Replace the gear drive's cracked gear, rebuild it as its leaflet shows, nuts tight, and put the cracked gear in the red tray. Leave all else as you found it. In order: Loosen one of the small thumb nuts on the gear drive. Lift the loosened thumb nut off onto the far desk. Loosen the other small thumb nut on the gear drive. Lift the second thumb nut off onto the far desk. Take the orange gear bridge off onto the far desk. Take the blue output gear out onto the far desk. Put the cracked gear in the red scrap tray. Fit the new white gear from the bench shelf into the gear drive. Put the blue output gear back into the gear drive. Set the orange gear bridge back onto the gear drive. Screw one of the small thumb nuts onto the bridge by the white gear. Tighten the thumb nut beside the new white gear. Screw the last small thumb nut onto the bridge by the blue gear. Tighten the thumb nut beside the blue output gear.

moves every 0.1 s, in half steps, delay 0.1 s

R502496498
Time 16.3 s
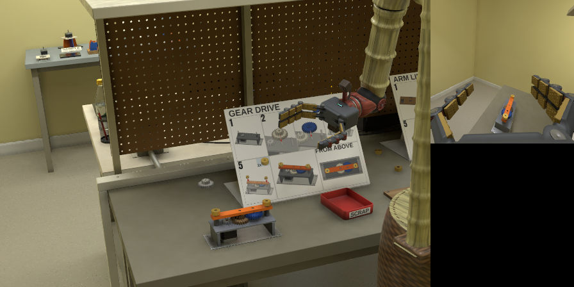C520 R544624599420513442441476577132e610521598

B500503500
B500512500
R500498498 B500524500
B500536500
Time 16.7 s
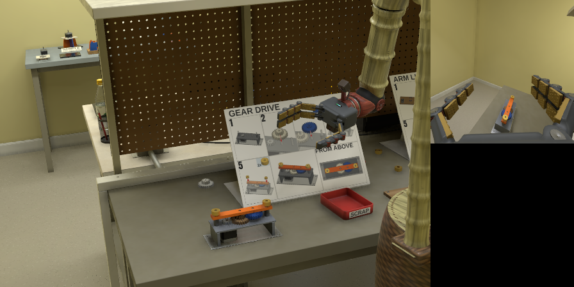C520 R542624598419512442441476577132e608521597

B501546501
B501553501
B501559500
B500562500
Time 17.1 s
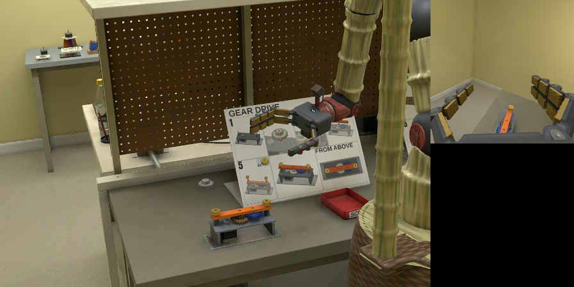C520 R522624589420513442441476577132e591521589

B500563501
B501561501
B501557500
B500550500
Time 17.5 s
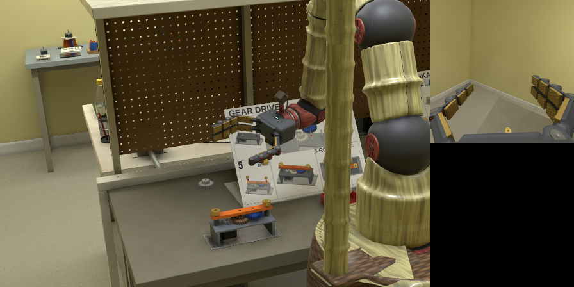C520 R497624578420513442441476577132e566521578

B500540501
B500530501
B500518500
hold
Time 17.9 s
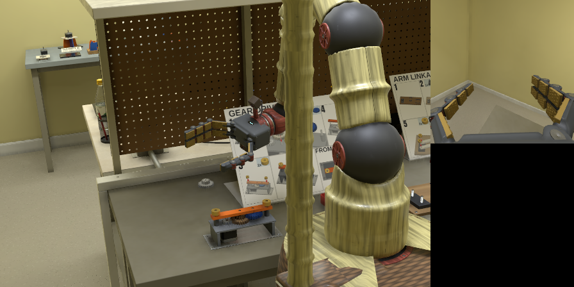C520 R483624571420513442440476577132e550521571

hold
hold
hold
hold
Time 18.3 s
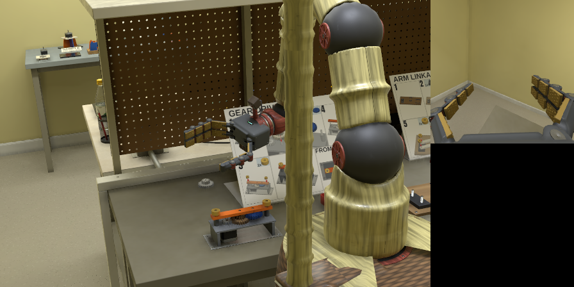C520 R483624571420512442441476577132e549521570

hold
hold
hold
R511504502501504494500
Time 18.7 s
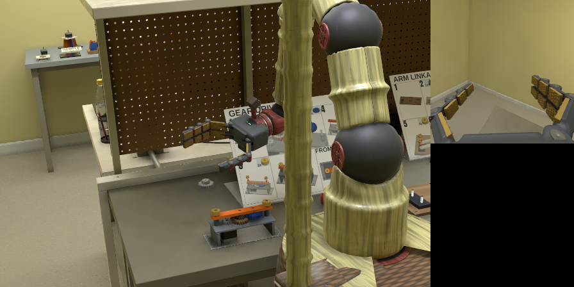C520 R482624571420513442440476577132e548521570

R519510505500508486500
R528516507500512478500
R532520511499516474500
R537526514499522472500
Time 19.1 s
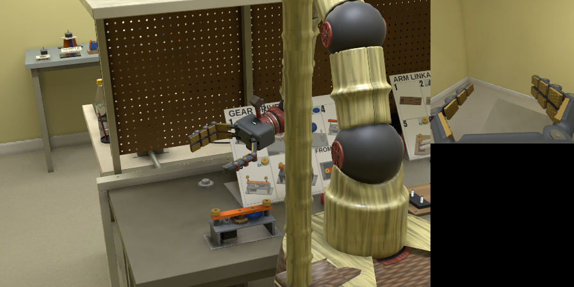C520 R486628573418522448444484581132e551518567

R539530515501524469500
R542530517500526467500
R542530517501528469500
R542530517499532472500
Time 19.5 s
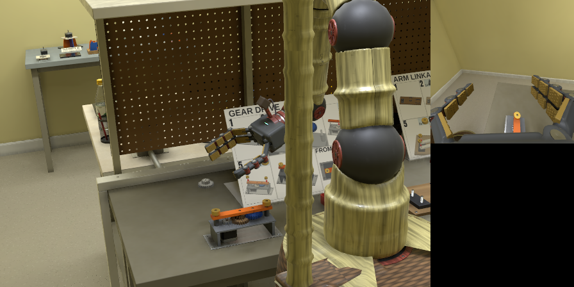C520 R495635577416540464459496591132e557513561

R542530517500534476500
R541530515500534478500
R542530517500534480500
R542528517501536482500
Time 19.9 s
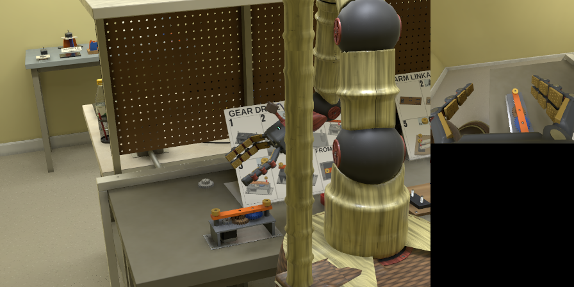C520 R504642581417554485483502599132e562508554

R541528515503538483500
R541528515502536487500
R537526516502534489500
R533522515503532493500
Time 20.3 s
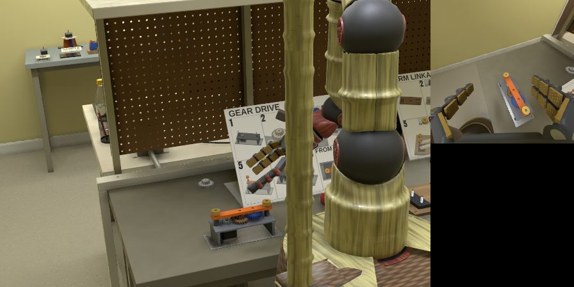C520 R513649585422562507511503599132e566507548

R526518510503526495500
R519512507504518497500
R513506504502512498500
R506502501
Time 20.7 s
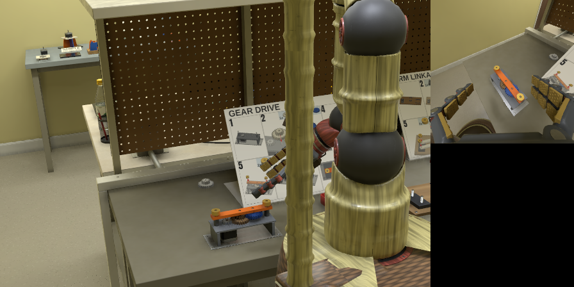C520 R518653587426564522528500596132e568508547

hold
hold
hold
R502498498500502500500
hold
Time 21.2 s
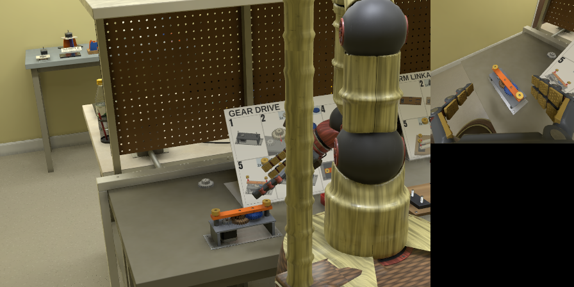C520 R519653587427564523530500595132e568508546

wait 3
R500496498
R500494498
hold
hold
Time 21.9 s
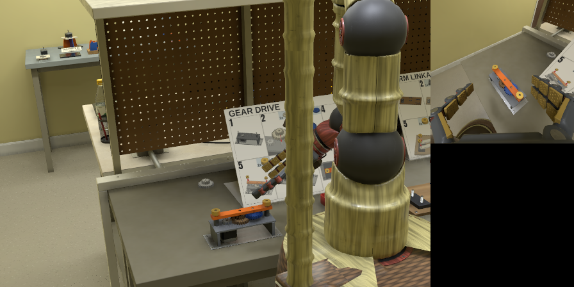C520 R519653587427564523531500595132e568508546

R502496498
hold
R502496498500500500460
R502498502495502495460
R503500506488506488460
R503502508482512481500
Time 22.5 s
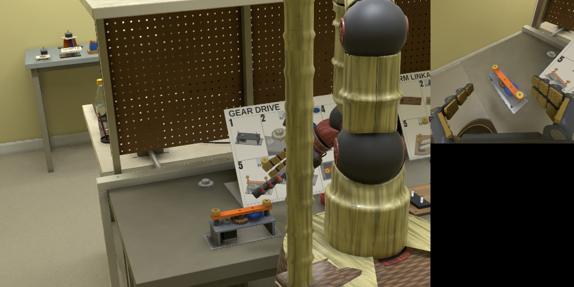C520 R519653587428566523531501595132e567507545

R506504511480514477460
R506502513477518474460
R509504517474520470460
R509504517476522468460
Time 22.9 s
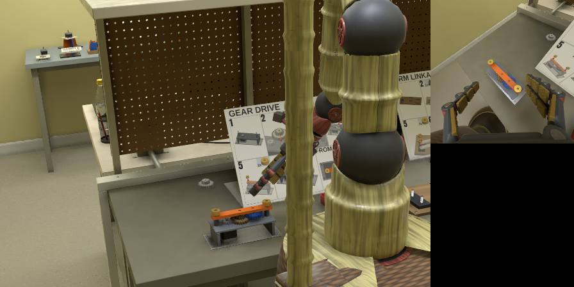C520 R520654590442579518542510590108e562502541

R509502519478522467460
R507500515481522471460
R506502513486520476460
R506502509488518478465
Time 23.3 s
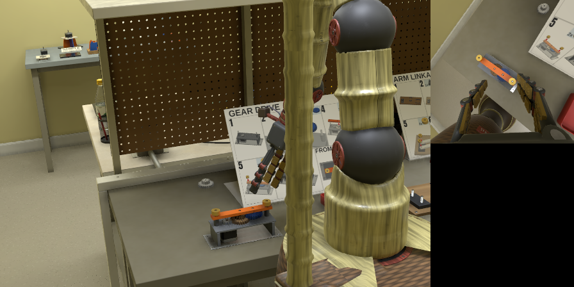C520 R521655594464593511560513579071e556497542

R508502509488518478500
R508502511488518478500
R506502513488518476500
R506504511490518475500
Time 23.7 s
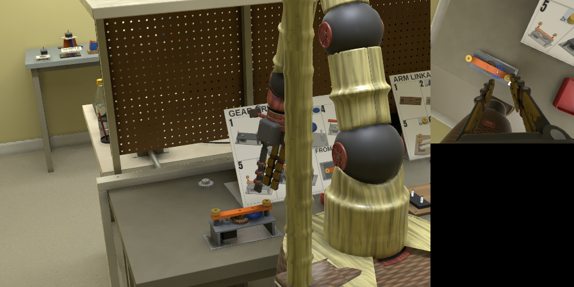C520 R522656596481598506572510569036e551497544

R508508511492518479500
R507512505495514483500
R507514503498508488500
R504516501499504494500
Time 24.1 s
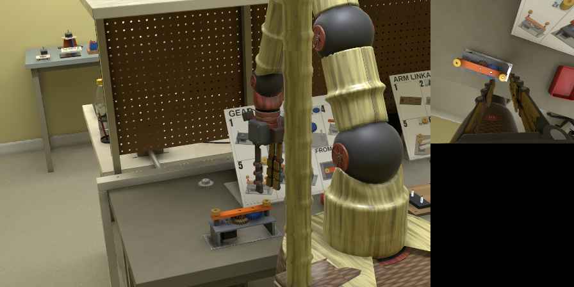C520 R523658599497600500580502559036e546500548

R504516499
hold
hold
hold
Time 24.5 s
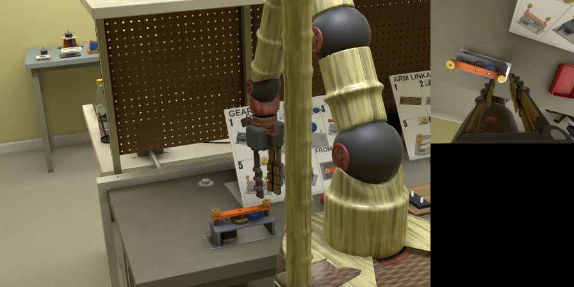C520 R523661599500600500581500558036e544502551

R502498498
hold
hold
hold
hold
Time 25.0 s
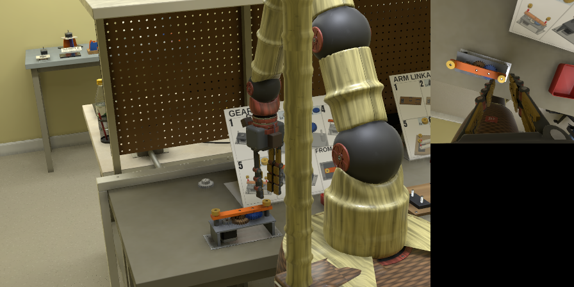C520 R523661599500600500581500558036e543502551

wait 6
R504498499
hold
hold
R500510498
R498524498
